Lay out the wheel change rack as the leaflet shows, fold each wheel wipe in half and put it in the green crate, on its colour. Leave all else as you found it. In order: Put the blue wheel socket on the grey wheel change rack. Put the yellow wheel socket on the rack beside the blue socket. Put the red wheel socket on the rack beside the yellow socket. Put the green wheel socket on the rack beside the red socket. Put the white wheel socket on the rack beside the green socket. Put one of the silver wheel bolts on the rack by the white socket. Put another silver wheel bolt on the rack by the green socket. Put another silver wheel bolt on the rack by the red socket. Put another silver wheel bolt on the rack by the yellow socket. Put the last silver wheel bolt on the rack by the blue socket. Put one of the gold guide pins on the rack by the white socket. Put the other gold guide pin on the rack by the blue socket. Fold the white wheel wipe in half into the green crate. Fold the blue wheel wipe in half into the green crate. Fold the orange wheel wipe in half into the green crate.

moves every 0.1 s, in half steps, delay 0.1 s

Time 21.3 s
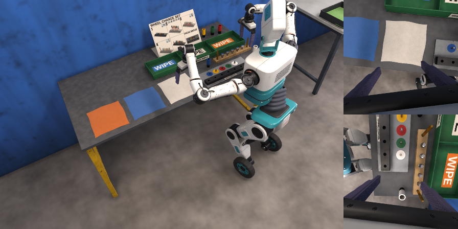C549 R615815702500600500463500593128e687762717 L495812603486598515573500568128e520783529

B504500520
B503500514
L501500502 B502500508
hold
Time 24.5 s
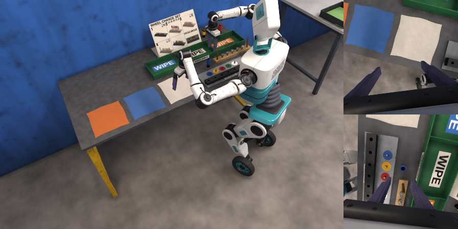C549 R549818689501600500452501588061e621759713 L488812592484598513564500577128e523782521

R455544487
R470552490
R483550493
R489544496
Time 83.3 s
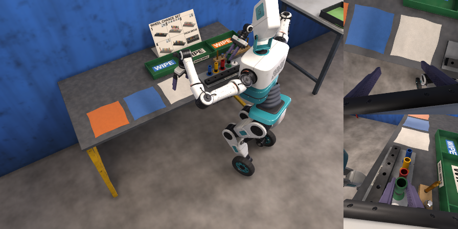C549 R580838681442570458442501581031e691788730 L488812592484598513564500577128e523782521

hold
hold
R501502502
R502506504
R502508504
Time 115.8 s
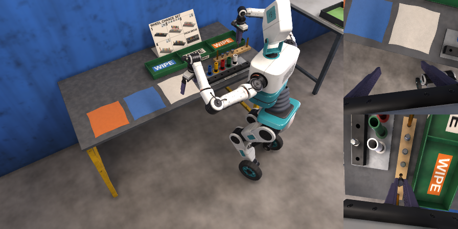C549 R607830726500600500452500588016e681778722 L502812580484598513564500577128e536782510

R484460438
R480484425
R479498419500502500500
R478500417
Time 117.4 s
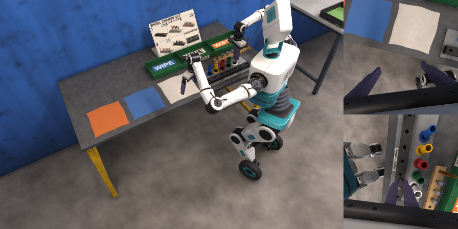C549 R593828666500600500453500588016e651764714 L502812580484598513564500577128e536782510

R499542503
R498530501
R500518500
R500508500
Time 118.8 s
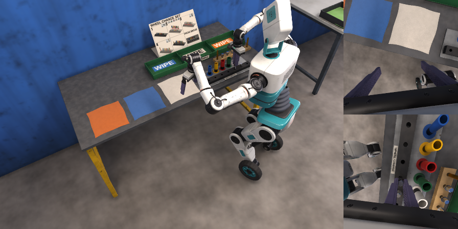C549 R593841667500600500453500588016e650770716 L502812580484598513564500577128e536782510

R499508498
R500508500
R500508500
R500510500
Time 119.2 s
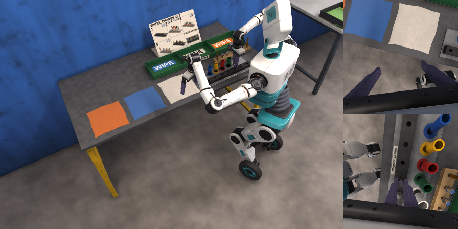C549 R593843667500600500453500588016e649771716 L502812580484598513564500577128e536782510

R500510500
R500510500
R500510500
R500510500
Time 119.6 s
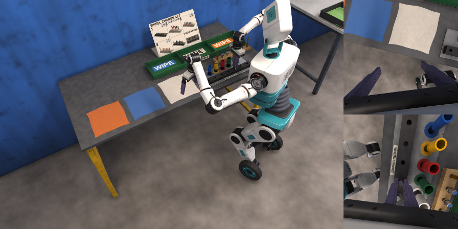C549 R593845667500600500453500588016e649772716 L502812580484598513564500577128e536782510

R500508500
R500506500
R500504500
R500504500
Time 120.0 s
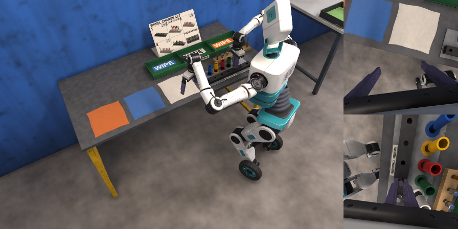C549 R593847667500600500453500588016e649773716 L502812580484598513564500577128e536782510

R500506500
R501506502
hold
R500500500
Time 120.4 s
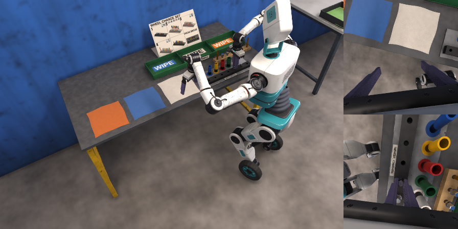C549 R593848667500600500453500588016e649774716 L502812580484598513564500577128e536782510

hold
hold
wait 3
R500500500500500500517
hold
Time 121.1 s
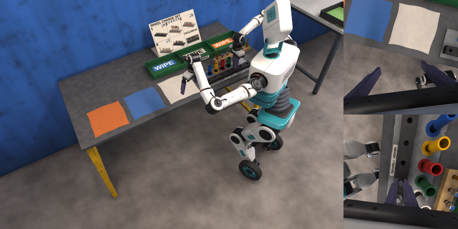C549 R593848666500600500453500588016e649774716 L502812580484598513564500577128e536782510

hold
hold
hold
hold
R500486500
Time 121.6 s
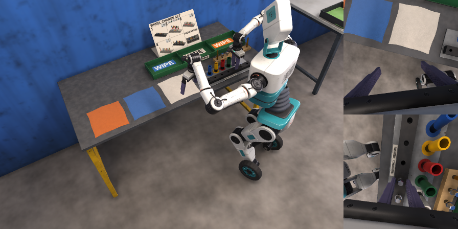C549 R593848666500600500453500588033e649774716 L502812580484598513564500577128e536782510

R500470500
R500454500
R498444501
R500436504
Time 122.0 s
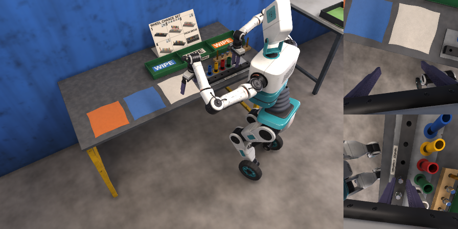C549 R593841666500600500453500588033e650771716 L502812580484598513564500577128e536782510

R502434513
R502448535
R503470559
R505488576
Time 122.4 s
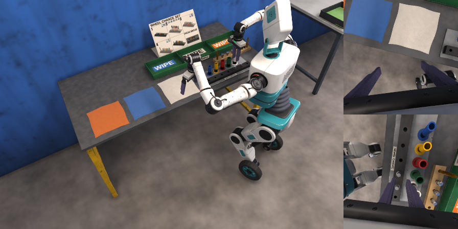C549 R593828670500600500453500588033e653766715 L502812580484598513564500577128e536782510

R507496584
R505500585e539510511
R502500584
R504500583
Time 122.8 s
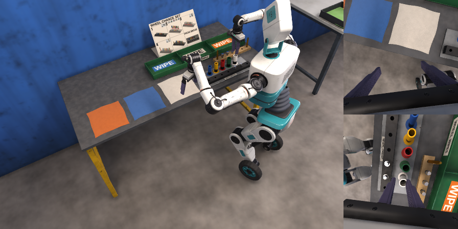C549 R594826688500600500453500588033e662769719 L502812580484598513564500577128e536782510

R506502582
R505502580
R506502578
R505512572
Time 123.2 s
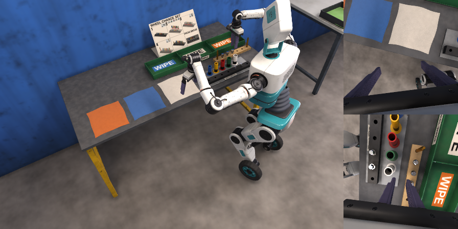C549 R595826707500600500453500588033e668772721 L502812580484598513564500577128e536782510

R503524563
R501538542
R501546520
R502544508
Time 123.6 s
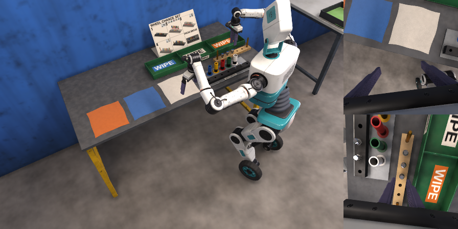C549 R596832720500600499453501588033e670776722 L502812581484598513564500577128e536782510

R501540502e506508504
R500530500
R499520498
R500512500
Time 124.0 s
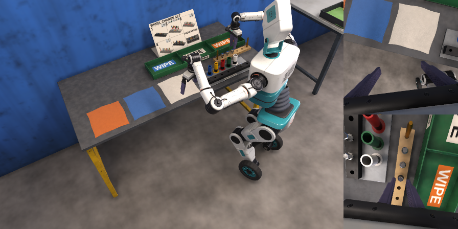C549 R596840721500600500453500588033e671779723 L502812580484598513564500577128e536782510

hold
R500500500
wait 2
R500508500
R499516498
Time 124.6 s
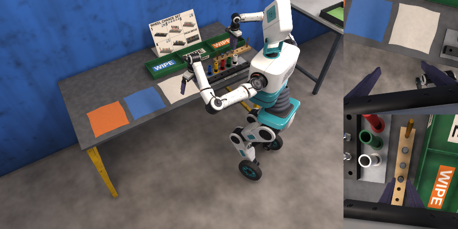C549 R596842721500600500453500588033e671779723 L502812580484598513564500577128e536782510

R500520500
R500520500
R500518500
R502514499
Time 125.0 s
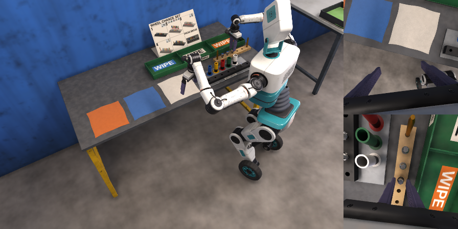C549 R596846721500600500453500588033e671781723 L502812580484598513564500577128e536782510

R502510499
R500506500
hold
hold
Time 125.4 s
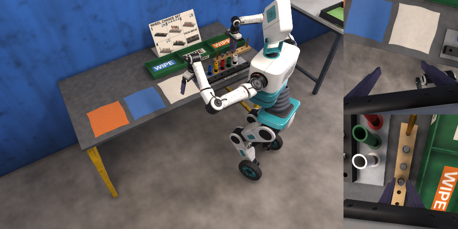C549 R596848721500600500453500588033e671782723 L502812580484598513564500577128e536782510

R500500500
hold
R500500500500500500467
hold
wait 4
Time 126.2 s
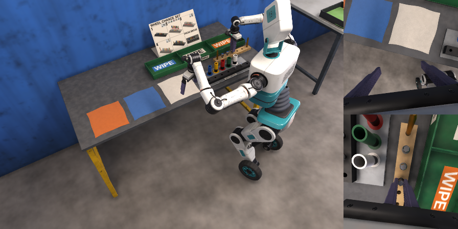C549 R596848721500600500453500588016e671782723 L502812580484598513564500577128e536782510

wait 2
R501492502
R501484502
R500474500
R500462500
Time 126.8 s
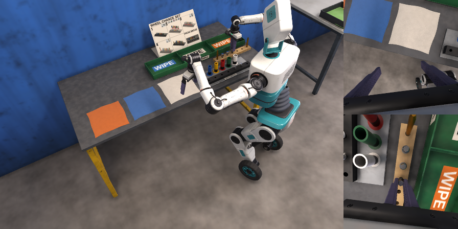C549 R596847721500600500453500588016e671781723 L502812580484598513564500577128e536782510

R500442500
R500426500
R497418495
R495418487
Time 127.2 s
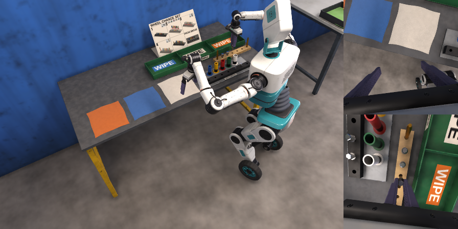C549 R596834721500600500453500588016e671777722 L502812580484598513564500577128e536782510

R489438461e480464488
R481462436
R478482421
R478494417
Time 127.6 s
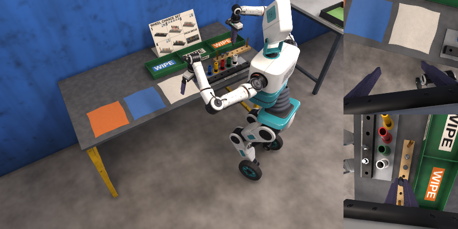C549 R594821713500600500453500588016e667770720 L502812580484598513564500577128e536782510

R478500417
R477500415
R479500414
R479502414e459482481
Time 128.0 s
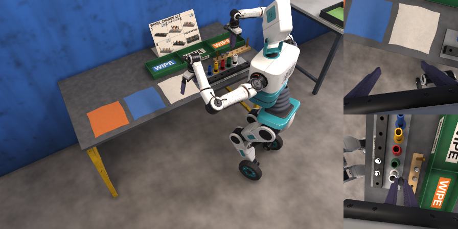C549 R589820694500600501453500588016e658767717 L502812580484598513564500577128e536782510

R479502414e457480477
R478500417e454482476
R476500418
R479506423
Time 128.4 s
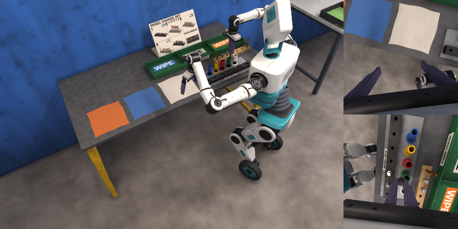C549 R584820675500600501453500588016e648763712 L502812580484598513564500577128e536782510

R482524437
R485542454
R494552474
R499552489
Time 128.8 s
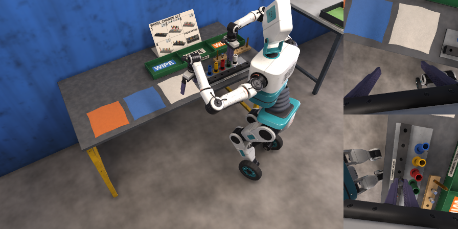C549 R580826661501600501453500588016e638763707 L502812580484598513564500577128e536782510

R501548497
R500542500
R500530500
R501520502
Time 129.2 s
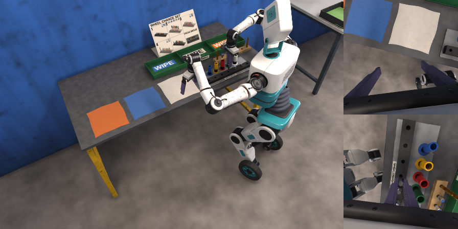C549 R580836659500600500453500588016e637768708 L502812580484598513564500577128e536782510

R501510502
hold
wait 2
R499502498
R496506497
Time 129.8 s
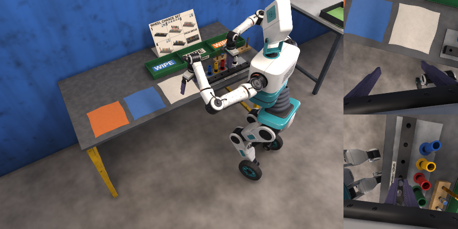C549 R580839659500600500453500588016e637769709 L502812580484598513564500577128e536782510

R496506497
R497504499
R500506500
R500508500
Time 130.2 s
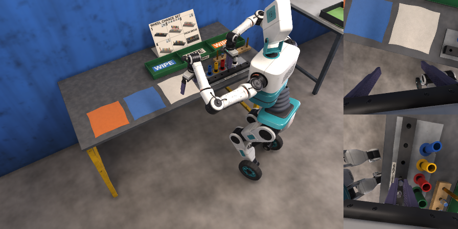C549 R580840659500600500453500588016e636770708 L502812580484598513564500577128e536782510

R500508500
R500508500
R500510500
R500514500
